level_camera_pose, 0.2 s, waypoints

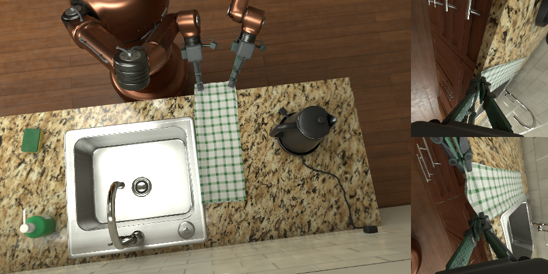R -20 1304 486, 14 70 -70, 8 -71 -70, 2. L 113 1305 501, -28 63 -72, 9 -73 -68, 2. Camera 2238, 0 98 20, 100 0 0
R495826372514570430508429430002 L528826375472563428509427432002

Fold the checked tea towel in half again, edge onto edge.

R495822371516572433508431428000 L528822375472565430509429430000
